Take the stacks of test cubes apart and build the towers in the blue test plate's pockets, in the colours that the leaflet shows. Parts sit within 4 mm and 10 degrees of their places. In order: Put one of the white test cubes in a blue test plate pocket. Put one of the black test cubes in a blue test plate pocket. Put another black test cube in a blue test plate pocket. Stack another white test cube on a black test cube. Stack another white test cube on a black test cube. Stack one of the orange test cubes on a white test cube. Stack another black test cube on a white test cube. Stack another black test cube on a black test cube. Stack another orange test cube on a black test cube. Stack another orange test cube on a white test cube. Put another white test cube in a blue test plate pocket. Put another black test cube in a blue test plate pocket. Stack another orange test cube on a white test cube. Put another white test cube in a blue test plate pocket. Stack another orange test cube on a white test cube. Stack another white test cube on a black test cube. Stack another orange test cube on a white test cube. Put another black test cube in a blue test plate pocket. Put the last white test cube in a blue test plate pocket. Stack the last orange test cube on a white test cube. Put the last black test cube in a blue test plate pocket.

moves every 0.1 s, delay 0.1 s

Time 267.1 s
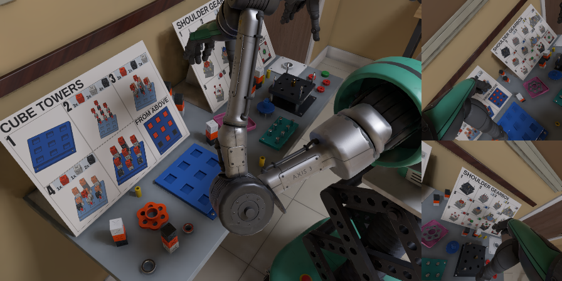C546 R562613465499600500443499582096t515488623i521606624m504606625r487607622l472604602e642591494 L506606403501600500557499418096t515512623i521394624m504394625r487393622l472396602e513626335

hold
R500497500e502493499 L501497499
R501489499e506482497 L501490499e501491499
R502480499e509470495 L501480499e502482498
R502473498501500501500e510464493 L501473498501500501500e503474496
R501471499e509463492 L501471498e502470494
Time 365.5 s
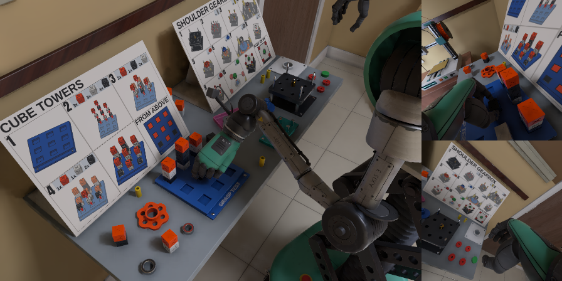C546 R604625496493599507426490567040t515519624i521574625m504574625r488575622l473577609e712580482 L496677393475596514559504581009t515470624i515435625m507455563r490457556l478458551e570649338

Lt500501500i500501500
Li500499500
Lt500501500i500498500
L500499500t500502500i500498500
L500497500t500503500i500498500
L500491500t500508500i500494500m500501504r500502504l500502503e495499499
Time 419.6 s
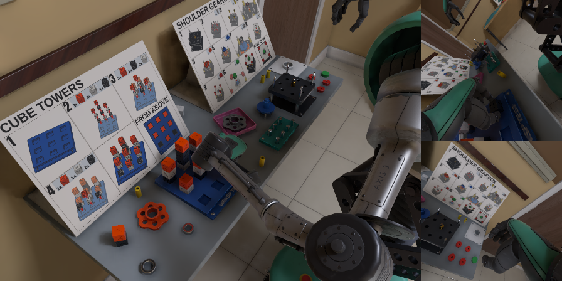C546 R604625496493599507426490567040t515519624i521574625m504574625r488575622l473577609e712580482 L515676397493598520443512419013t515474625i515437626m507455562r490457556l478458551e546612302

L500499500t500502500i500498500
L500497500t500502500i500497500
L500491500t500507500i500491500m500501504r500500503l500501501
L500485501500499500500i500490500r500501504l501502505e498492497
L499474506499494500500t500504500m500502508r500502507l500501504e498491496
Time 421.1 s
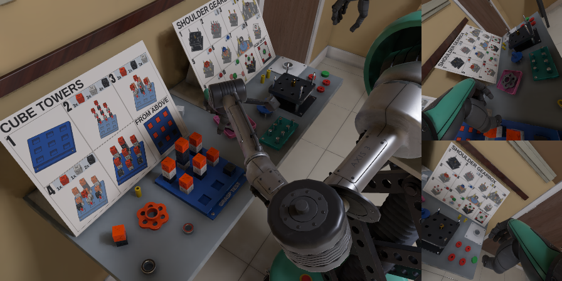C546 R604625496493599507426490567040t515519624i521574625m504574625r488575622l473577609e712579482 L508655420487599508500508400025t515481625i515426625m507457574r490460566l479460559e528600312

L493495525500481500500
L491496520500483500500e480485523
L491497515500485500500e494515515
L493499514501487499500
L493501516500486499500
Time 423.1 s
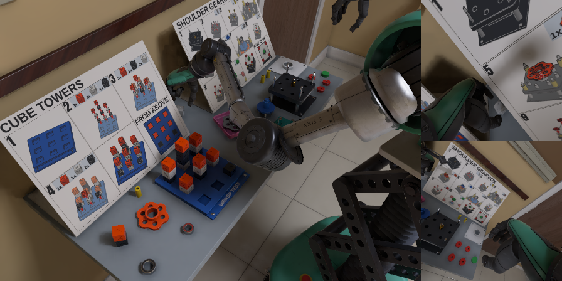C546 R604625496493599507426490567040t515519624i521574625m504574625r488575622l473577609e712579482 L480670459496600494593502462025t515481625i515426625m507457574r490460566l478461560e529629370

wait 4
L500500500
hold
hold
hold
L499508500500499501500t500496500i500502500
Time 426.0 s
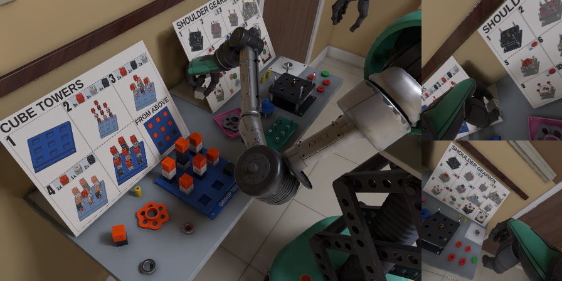C546 R604625496493599507426490567040t515519624i521574625m504574625r488575622l473577609e712579482 L499648440489599504586512450009t515469624i516434625m507457565r490459558l478460553e527624339

L511504462503507500500m500499498r500499499l500499498e499464444
L509509465502507500500
L509512468502507500500e519481454
L508514468503507500500m500499499r500498499e537503459
L506516465503506501500e552517462
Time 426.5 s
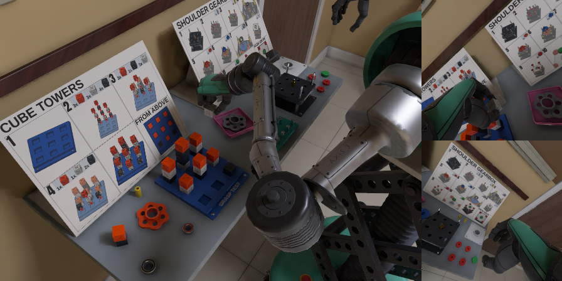C546 R604625496493599507426490567040t515519624i521574625m504574625r488575622l473577609e712579482 L504651421489599511579516440009t515469624i516434625m507456563r490459557l478459551e534613313

L506519458502507501500e564515461
L506522451503507501500
L507526447503507501500e566485461
L507528447503507501500e562482470
L505528453502506501500e552486481
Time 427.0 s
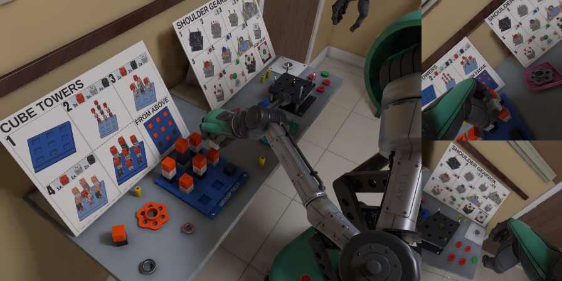C546 R604625496493599507426490567040t515519624i521574625m504574625r488575622l473577609e712579482 L507661398489598518570521432010t515469624i516434625m507455562r490457556l478459551e567612294

L502527462502504500500e537490490
L499522477501502500500e519497497
L498516490e508504502
L498510499e504509504
L499504501e504508504
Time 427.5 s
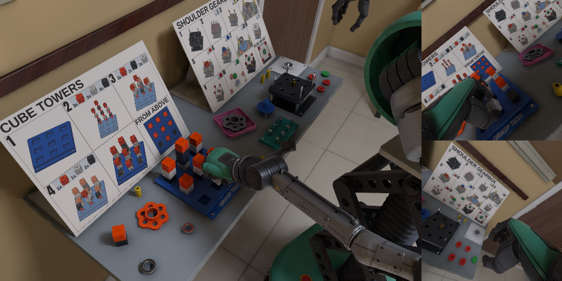C546 R604625496493599507426490567040t515519624i521574625m504574625r488575622l473577609e712579482 L508672385489597522567523429010t515469624i516434625m507455562r490457556l478459551e578610291

Le503505502
hold
L500500500
hold
hold
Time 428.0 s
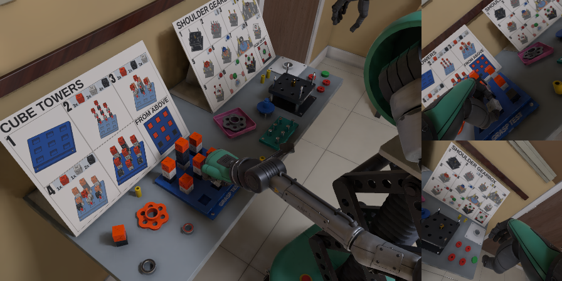C546 R604625496493599507426490567040t515519624i521574625m504574625r488575622l473577609e712579482 L507673385489597522567523429010t515469624i516434625m507455562r490457556l478459551e579612292

L500502500501497500500
L500504499502493500500
L501505499502494499500
L501504499
L500503498
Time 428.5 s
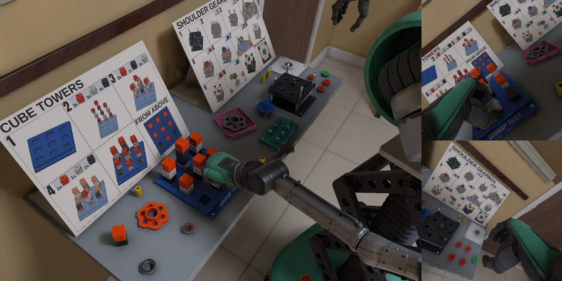C546 R605625496493599507426490567040t515519624i521574625m504574625r488575622l473577609e712579482 L508675385488597523572524435010t515469624i516434625m507455562r490457556l478459551e583616294

L500502496
L500501498495500500500
L500502502489500499500
L500504505486500498500t502488497i501514496
L499504506485500498500
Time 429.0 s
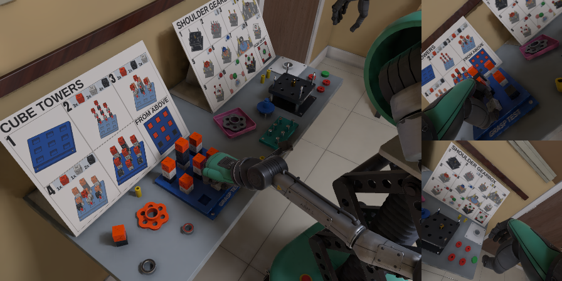C546 R604625496493599507426490567040t515519624i521574625m504574625r488575622l473577609e712579482 L507676384489598514572517432009t515469624i516434625m507455562r490457556l478459551e582618296

L499503504488500498500
L499502502493500499500
L499502501497500499500
hold
hold
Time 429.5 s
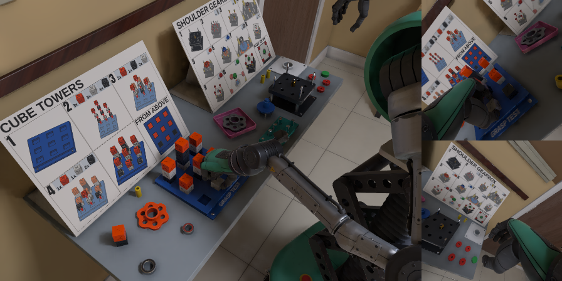C546 R604625496493599507426490567040t515519624i521574625m504574625r488575622l473577609e712579482 L507677385492600499572505431010t516470624i515435625m507455562r490457556l478459551e576622299

L500501500500500501500t502489497i502511497
L500500500t501495499i501505499
Lt500501500i500499500
hold
L500499500t500502500i500498500
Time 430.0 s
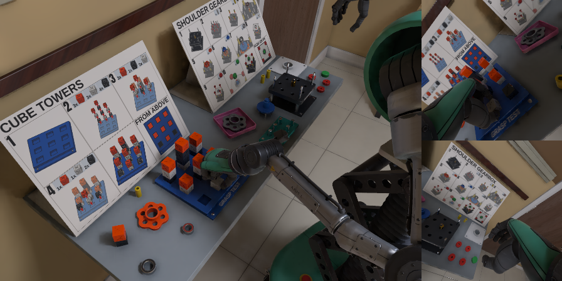C546 R604625496493599507426490567040t515519624i521574625m504574625r488575622l473577609e712580482 L507677385491600499572505431012t516471624i515433625m507455562r490457556l478459551e576623299

L500497499t500503500i500498500
L500492498t500505500i500496500m500500501
L499487496501499499500t500507500i500496500m500501505r500501502l500501501
L497478493501497499500m500501506r500502506l501502505
L493471489502495499500m500500506r500502504l500501504
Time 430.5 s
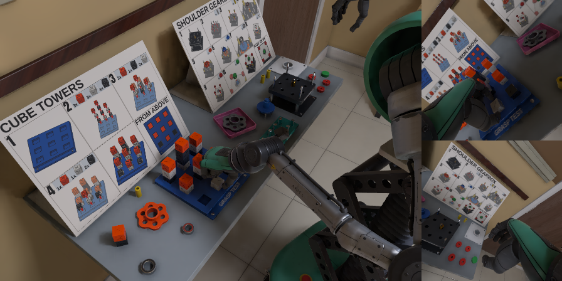C546 R604625496493599507426490567040t515519624i521574625m504574625r488575622l473577609e712579482 L507673384492600499573505431019t515477624i515428625m507456565r490458557l478459551e576621298

L487468482504492499500m499500506r500503504l501501506e510496497
L482470475506489499500m499500505r500501505e517504503
L476475468507486498500m500501504l501501504e518508505
L471481463508484498500m500500502l500500502
L469486462508484499500r500500502
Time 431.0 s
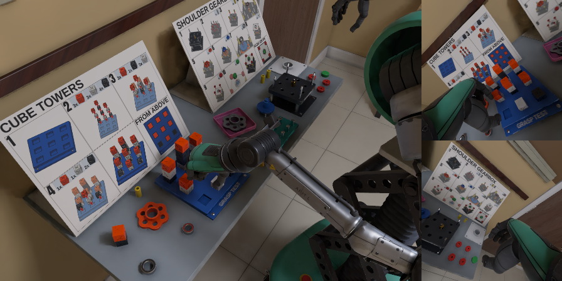C546 R604625496493599507426490567040t515519624i521574625m504574625r488575622l473577609e712579482 L498658372494600507584509447022t515479624i515427625m506457573r490460565l479461559e582621298

L470490463508483500500m500500501l500500501
L472492464508483501500
L473492465508483501500
L472493465508482502500
L470494466508482502500
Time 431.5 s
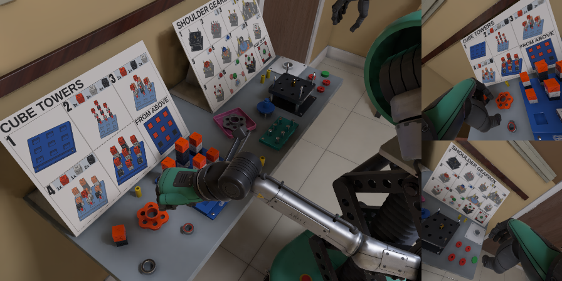C546 R604625496493599507426490567040t515519624i521574625m504574625r488575622l473577609e712579482 L483653354490597520596515476022t515479624i515427625m506457574r491460566l479461560e585624300

L467498468508483503500
L463504474508484504500
L460513485507484504500
L459520497506485504500
L463525509504488503500
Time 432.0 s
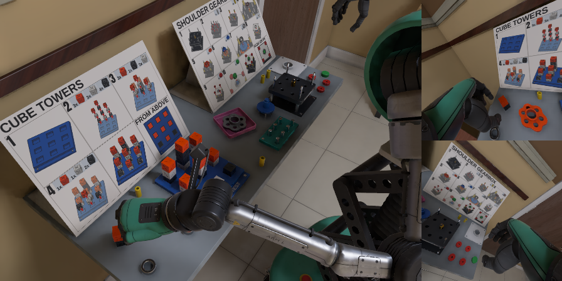C546 R604625496493599507426490567040t515519624i521574625m504574625r488575622l473577609e712579482 L464656342478593529597521508022t515479624i515427625m506457574r491460566l479461560e580631306

L470525515503491503500
L481518514501494502500
L490511509
L496505504500499501500
L498502501500500501500
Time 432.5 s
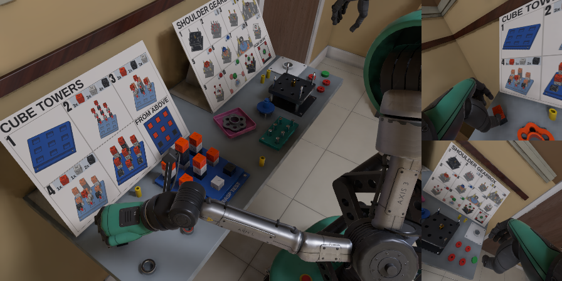C546 R604625496493599507426490567040t515519624i521574625m504574625r488575622l473577609e712579482 L452665347472591530595523520022t515479624i515427625m506457574r491460566l479461560e571639317

hold
hold
hold
L500507502500495500500
L500514502500491500500e504510515
L501517502500492500500
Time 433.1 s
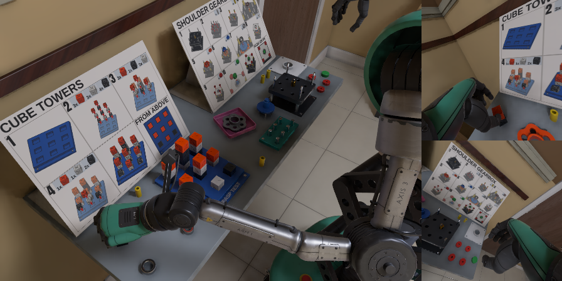C546 R604625496493599507426490567040t515519624i521574625m504574625r488575622l473577609e712579482 L451667347470591529594523524022t515479624i515427625m506457574r491460566l479461560e571641320

L501514501
L500510501
L500505500500499500500
L500502499
hold
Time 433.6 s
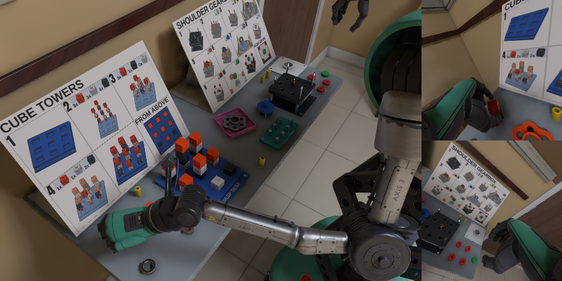C546 R604625496493599507426490567040t515519624i521574625m504574625r488575622l473577609e712579482 L452673348468591527593524529022t515479624i515427625m506457574r491460566l479461560e572643323

hold
hold
L500499500499500500500t500496500i500504500
hold
Lt500496500
Lt500497500i500504500
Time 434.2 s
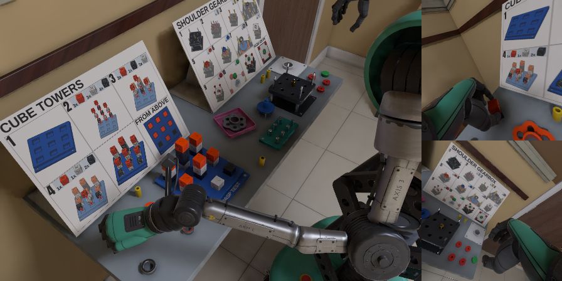C546 R604625496493599507426490567040t515519624i521574625m504574625r488575622l473577609e712579482 L452673347468591526593524529016t516475624i515431625m506457574r491460566l479461560e572643323

Lt500497500i500504500
Lt500497500
Lt499497500i500504500
L500499500t499501500i500502500
L501494499t500496499i501504499r500499499l500500499
L503486498500501500500t501490497i501509497m500500497r500500497l500500497
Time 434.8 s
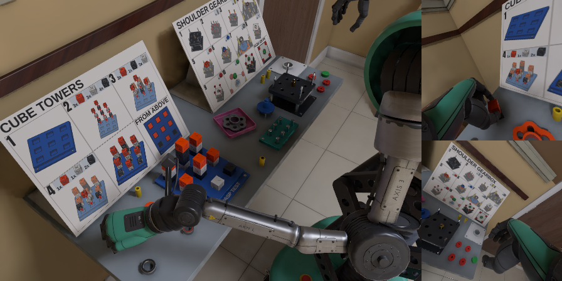C546 R604625496493599507426490567040t515519624i521574625m504574625r488575622l473577609e712579482 L452673347468591526593524529013t515474624i515434625m506457574r491460566l479461560e572643323

L509474497500504500500t502485496i502512496l501500497
L517465498500508499500m500500497r500500497
L526464503500512499500i501511497m500500497r500500497l501499497
L532470510501515500500t501487497m500500497
L535483518501518500500m500500497r499500497
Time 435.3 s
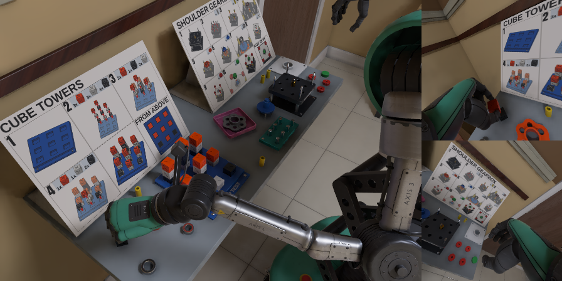C546 R604625496493599507426490567040t515519624i521574625m504574625r488575622l473577609e712579482 L460658348472591530596523517010t516472624i515436625m507457570r491460562l479460556e578637313

L536494524501519499500m500500497r499500497l500500498
L535502527500520499500
L534506527501520500500i502512497m500500497r500499497l500500498
L533508527501520500500
L533508527501519499500m500500497l500499498
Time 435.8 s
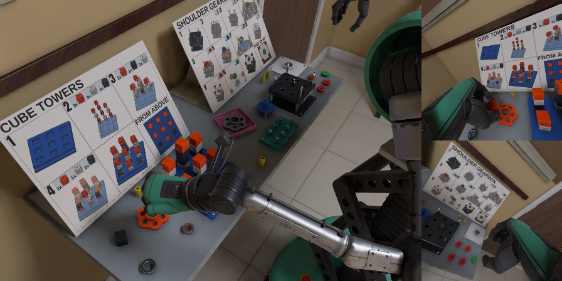C546 R604625496493599507426490567040t515519624i521574625m504574625r488575622l473577609e712579482 L477656359482591537596524488010t516471624i515436625m507456566r490460558l479460553e586631306

L533509529500520499500
L534509530501520499500m500499498r500499499
L536511532501519499500
L538513532501518500500
L535516529500515500500m500499500r499498499l500499500
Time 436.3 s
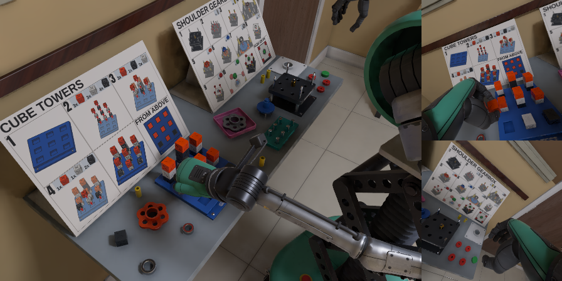C546 R604625496493599507426490567040t515519624i521574625m504574625r488575622l473577609e712579482 L495660374496591541587523457010t516471624i515436625m507456563r490459556l478459551e590624301

L528517524500511500500
L517515514501506499500
L507511506501503499500
L502506501
L500503500
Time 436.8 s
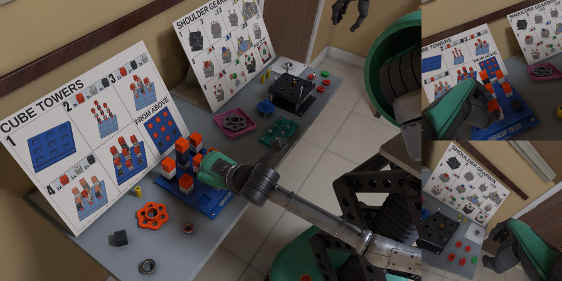C546 R604625496493599507426490567040t515519624i521574625m504574625r488575622l473577609e712579482 L507668384503591542579524443011t516471624i515436625m507455563r489457556l478458551e592624301

hold
hold
hold
L500501500503498500500
L500502500507497500500
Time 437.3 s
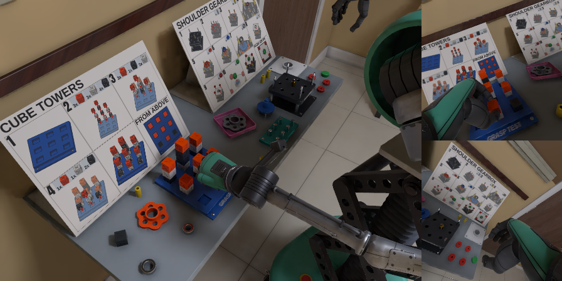C546 R604625496493599507426490567040t515519624i521574625m504574625r488575622l473577609e712579482 L507669384503590543579524444011t516471624i515436625m507455563r489457556l478458551e592624301

L500503500510496500500
L500503500509496500500
L500503500506497501500
L500504500504498500500
L500503500
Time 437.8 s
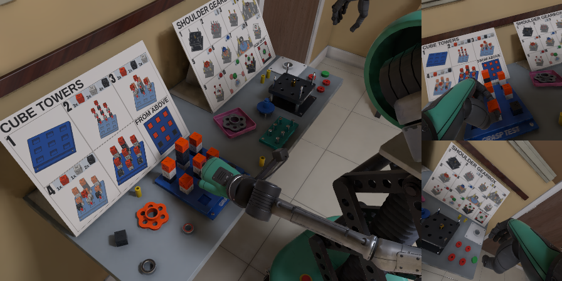C546 R604625496493599507426490567040t515519624i521574625m504574625r488575622l473577609e712579482 L507670384500584554582531452011t516471624i515436625m507455563r489457556l478458551e596625302

hold
L500501500
hold
hold
hold
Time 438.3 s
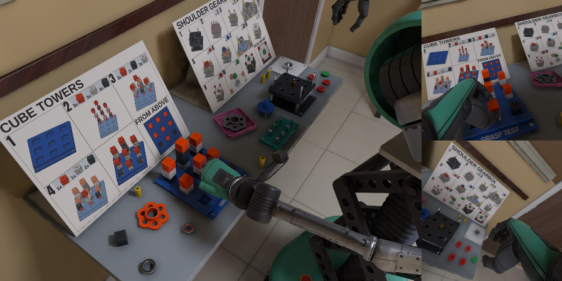C546 R604625496493599507426490567040t515519624i521574625m504574625r488575622l473577609e712579482 L507671385500583555582531452011t516471624i515436625m507455563r489457556l478458551e596625303

L500498500499501500500
L500497500498501500500
L500496500495502501500
L500495500492503501500
L500496500491504500500
L500497500492503500500
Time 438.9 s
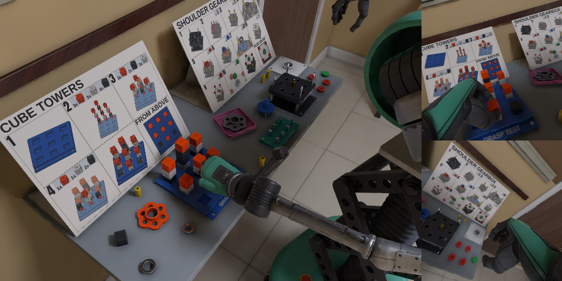C546 R604625496493599507426490567040t515519624i521574625m504574625r488575622l473577609e712579482 L507669384501587549580529448011t516471624i515436625m507455563r489457556l478458551e594624302

L500498500495502500500
L500499499498501500500
hold
hold
hold
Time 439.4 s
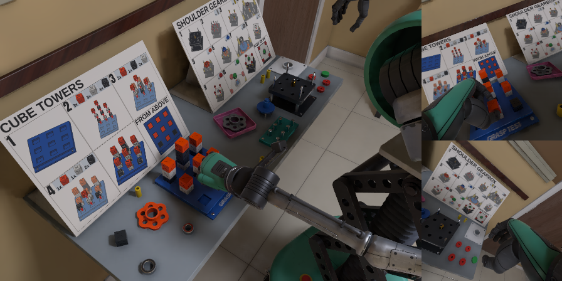C546 R604625496493599507426490567040t515519624i521574625m504574625r488575622l473577609e712579482 L507669384503591542579524443011t516471624i515436625m507455563r489457556l478458551e592624301

L499502502497497498500
L499503503495494496500
L499504503496494497500
L499504501
L500503500
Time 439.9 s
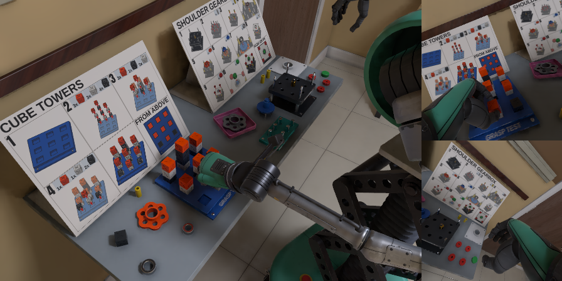C546 R604625496493599507426490567040t515519624i521574625m504574625r488575622l473577609e712579482 L507670385503592538583519447011t516471624i515436625m507455563r489457556l478458551e592626303

L500502500
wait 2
Lt501491498i501509498
L500500500t500497499i500503499
Lt500501500i500499500
Lt500501500i500499500
L500499500t500502500i500498500
L500497500t500502500i500498500
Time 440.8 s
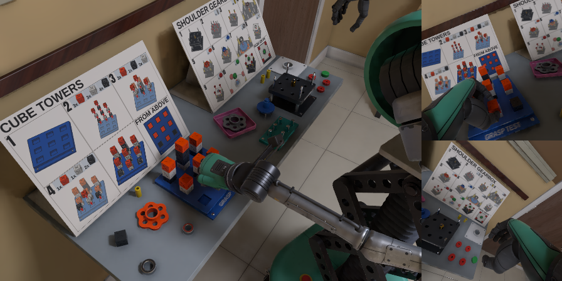C546 R604625496493599507426490567040t515519624i521574625m504574625r488575622l473577609e712579482 L507671385503592538583519447013t516473624i515434625m507455563r489457556l478458551e592627303

L501492499t500506500i500494500m500501502r500501501l500501501
L501485499500499499500t500507500i500493500m500501505r500501502l500500503
L499473497499496499500m500502507r500502506l500501504
L494463495499493500500m500501507r500501504l501502506
L486463490498490501500m500500506r501503504
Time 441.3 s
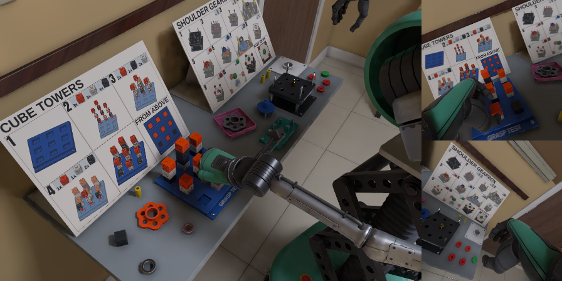C546 R604625496493599507426490567040t515519624i521574625m504574625r488575622l473577609e712579482 L507665384503593537584518449023t515479624i515427625m507456567r490458558l478459553e593626303

L478471485498489500500r500501505l501500502
L469484479497486500500m499500503l500500502
L462496475497484500500e482508505
L460505474496482500500e482510507
L461509474496481500500
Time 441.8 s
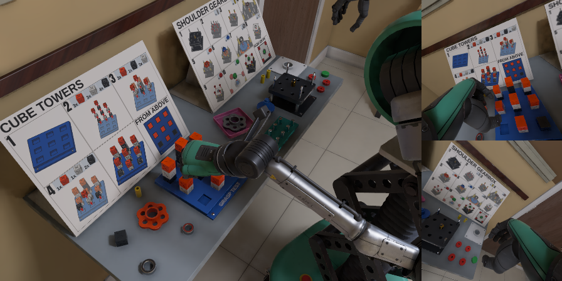C546 R604625496493599507426490567040t515519624i521574625m504574625r488575622l473577609e712579482 L491653374494594533594516471024t515481624i515426625m506457574r490460565l478460559e585630305

L462511475496481500500r500500501l501501501
L462512475496481500500
L460512475496481500500
L459513474496481499500
L458514473496482499500
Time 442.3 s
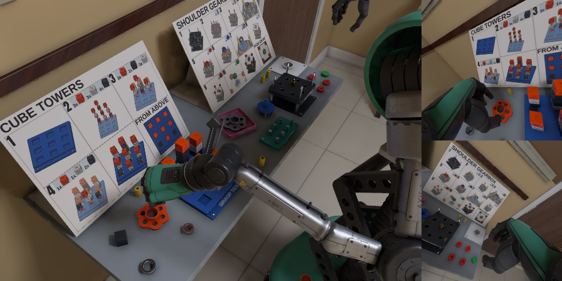C546 R604625496493599507426490567040t515519624i521574625m504574625r488575622l473577609e712579482 L471659360486596523599514503024t515481624i515426625m506457574r490460566l479461560e574636313

L458516472496483499500e471503512
L463519475497487500500
L470520480497491500500
L482517489498495500500
L493512496
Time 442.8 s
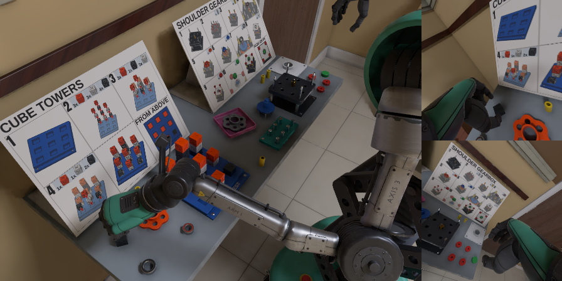C546 R604625496493599507426490567040t515519624i521574625m504574625r488575622l473577609e712579482 L453667348484597516596512525024t515481624i515426625m506457574r490460566l479461560e564637317

L499508499499499500500
hold
hold
hold
L501510501500499501500t500495500i500504500
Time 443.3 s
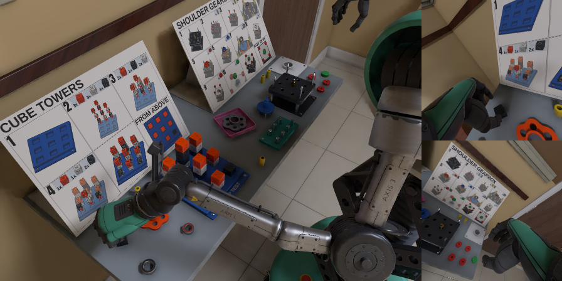C546 R604625496493599507426490567040t515519624i521574625m504574625r488575622l473577609e712579482 L451671347483598514596512527024t515481624i515426625m506457574r490460566l479461560e562637318

L501519502500498501500
L501520501i500504500
L501514501t500497500i500504500
L501509500t500497500i500504500
L500504500i500504500
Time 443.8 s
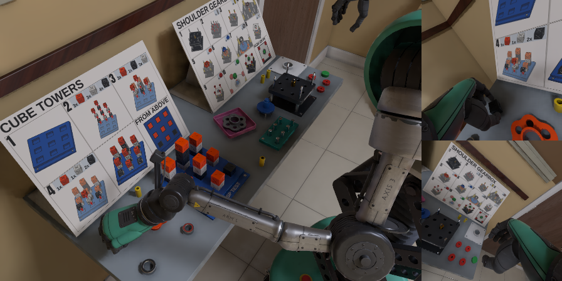C546 R604625496493599507426490567040t515519624i521574625m504574625r488575622l473577609e712579482 L452678348483598514595513529017t516475624i515430625m506457574r490460566l479461560e564639321

Lt499497500i499504500
L500499500t499497500i499504500
L501493499t500496500i500505500
L503485497t500499500i500503500
L508471494499504501500t501496499i501505499m500500499r500499499l500500499
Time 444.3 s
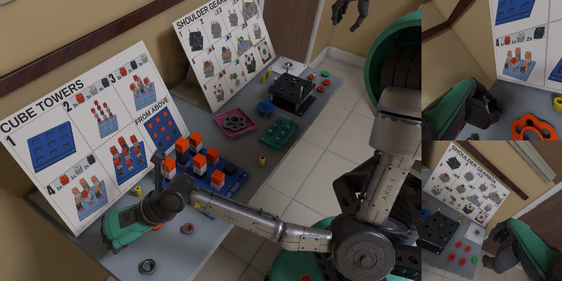C546 R604625496493599507426490567040t515519624i521574625m504574625r488575622l473577609e712579482 L452676347482597514595513529011t515472624i515435626m506457574r490460566l479461560e564639320

L513460492498508502500t501490498i502510497m500500497r500500497l501500497e508487477
L520453495498512502500t501486496i502514495
L527454500497515502500m500500497r500500497
L533463509497518502500t501485496i501514496m500500497r500500497l501500497
L537474517497519502500m500500497
